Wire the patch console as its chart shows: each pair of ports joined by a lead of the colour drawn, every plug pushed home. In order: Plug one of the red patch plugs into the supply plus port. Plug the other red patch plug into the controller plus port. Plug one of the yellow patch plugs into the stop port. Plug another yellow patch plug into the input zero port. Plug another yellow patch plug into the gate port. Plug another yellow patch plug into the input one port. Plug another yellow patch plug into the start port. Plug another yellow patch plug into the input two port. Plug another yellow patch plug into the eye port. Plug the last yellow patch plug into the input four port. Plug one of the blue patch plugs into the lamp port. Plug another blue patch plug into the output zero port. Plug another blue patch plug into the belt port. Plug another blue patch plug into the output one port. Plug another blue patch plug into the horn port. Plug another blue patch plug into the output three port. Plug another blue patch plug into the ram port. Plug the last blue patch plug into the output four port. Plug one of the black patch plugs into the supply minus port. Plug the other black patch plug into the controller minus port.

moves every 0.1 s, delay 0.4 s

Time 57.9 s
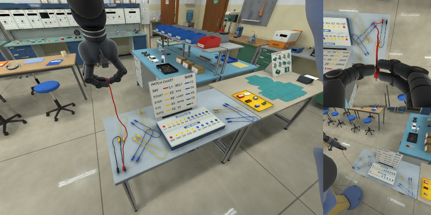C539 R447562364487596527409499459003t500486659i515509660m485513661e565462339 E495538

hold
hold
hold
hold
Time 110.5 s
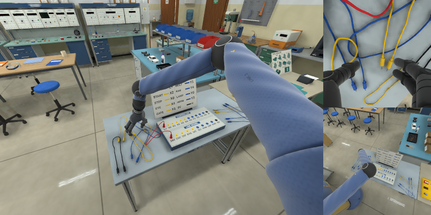C539 R454678409481598505430490430081t500447677i515550678m485551678e560537374 E495538

R501505507505499483500
R500507505505500486500
R498508501503500492500
R497506497
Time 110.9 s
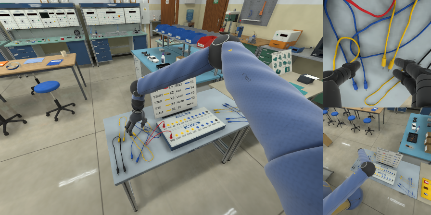C539 R454678410484598506430493429080t500448677i515551678m485551678e555536374 E495538

R494504492501500498500
R492502490e488502498
R492500491
R494499494
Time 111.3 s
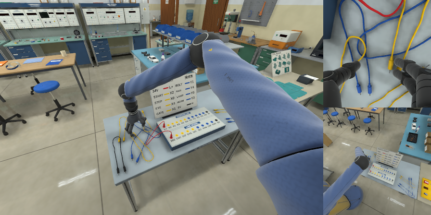C539 R455681412503599512431511428080t500448677i515551678m485551678e539535373 E495538

Ri500502500
hold
Ri500502500
hold
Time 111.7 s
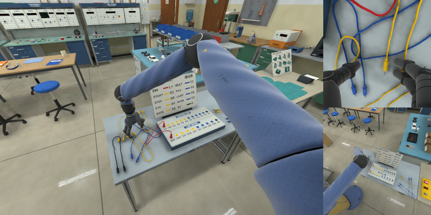C539 R453682409505599513431513428080t500448677i515549678m485551678e534535372 E495538

hold
Rt500502500i500498500m500497500
Rt500509492i500489489m500489489
Rt500512488i500488487m500488487
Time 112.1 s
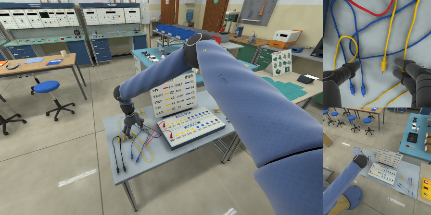C539 R452682409505599513431513428080t500448677i515550678m485551678e534535372 E495538

Rt500512485i500487484m500487484
Rt500512488i500489491m500489491
Ri500489495m500489495
Ri500490499m500490499
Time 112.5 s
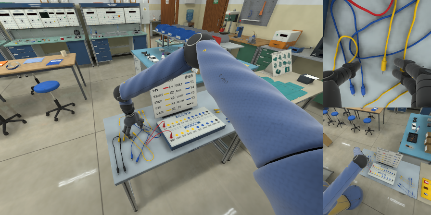C539 R452682409505599513431513428073t500451676i515546676m485546676e534535372 E495538

Rt500503499i500494499m500494499
Rt500503500i500495500m500494500
Rt500506501i500496500
Rm500497500
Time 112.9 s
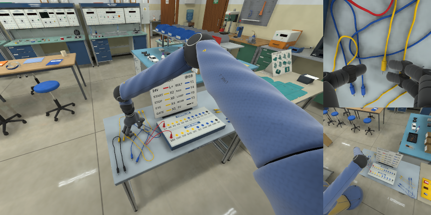C539 R452682409505599513431513428041t500467659i515530661m485530661e534535372 E495538

Rt500505500
Rt500504500
Rt500501499i500498499m500498499
R499499498t500501500i500500499m500500499
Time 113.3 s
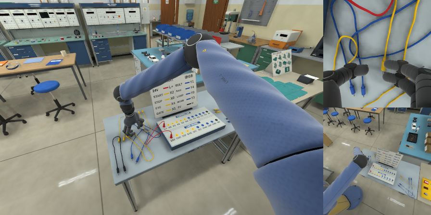C539 R452682409505599513431513428031t500470658i515523660m485523660e534535372 E495538

R499500498500500502500t500501500i500501500
R499501497499500504500i500501500m500501500
R500502496498500507500
R500504494497500509500
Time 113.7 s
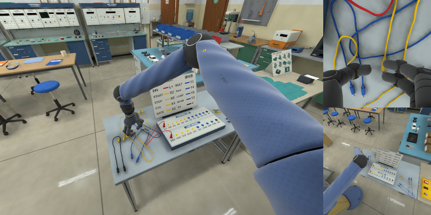C539 R452682409505599513431513428022t500476659i515521660m485521660e534535372 E495538

R501505493496500511500
R499506493496500512500
R499506494497500510500
R499507495498500507500
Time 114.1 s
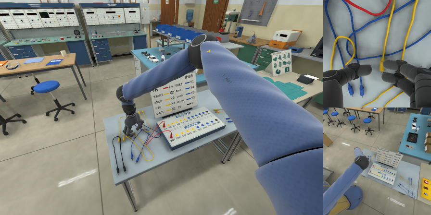C539 R452683408499599511431507428021t500477659i515521660m485521660e540536373 E495538

R498505498499500504500e509508501
R499504498
hold
Ri500500501
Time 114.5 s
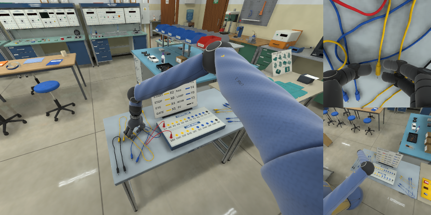C539 R451686405485599506431494428021t500477659i515521660m485521660e554542375 E495538

hold
hold
hold
Rt500505500i500496501m500496501
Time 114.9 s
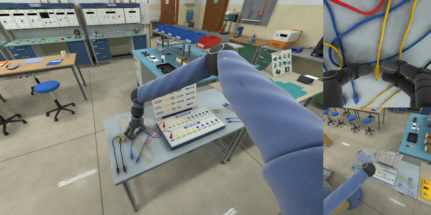C539 R451688405481598505431490428021t500477659i515521659m485521660e556544375 E495538

hold
R500501499i500495500m500495500
Rt500504500i500501501m500495500
Rm500495500
Rt500503500i500503501m500495500
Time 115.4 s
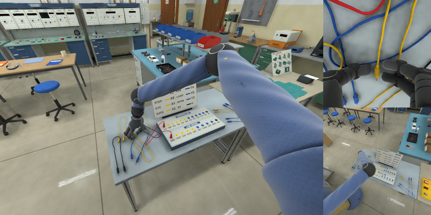C539 R451688405480598505431490428020t500478659i515521660m485521660e556544375 E495538

Rt500504500m500495500
Rm500495500
Rt500501499i500499501m500498499
Rt500506495i500494498m500493495
